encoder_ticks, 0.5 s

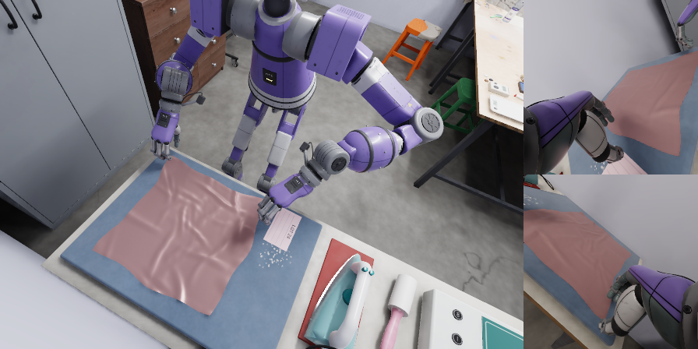R joints 28 32 -17 138 19 -92 28, 400 -166 866, -2 0 -100, 99 14 -2, 40, tips 15 19 124, 21 74 125, 4 74 125, -12 75 122. L joints 37 72 -28 129 46 -41 23, 457 219 909, 23 -8 -97, -83 50 -24, 47, tips 15 -16 125, 21 -78 126, 4 -78 125, -12 -78 122. Torso joints 429. Camera 809 266 1563, -56 -16 -81, -44 89 13
2368,2417,1851,3619,2266,1001,2371,40,15,19,124,21,74,125,4,74,125,-12,75,122,2472,2871,1728,3516,2568,1583,2313,47,15,-16,125,21,-78,126,4,-78,125,-12,-78,122,429

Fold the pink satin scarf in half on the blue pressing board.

2362,2417,1848,3617,2263,999,2373,40,15,20,124,21,74,125,4,74,125,-12,75,122,2225,2643,1753,3657,2042,1375,2617,48,15,-16,125,21,-78,126,4,-78,126,-12,-79,122,429
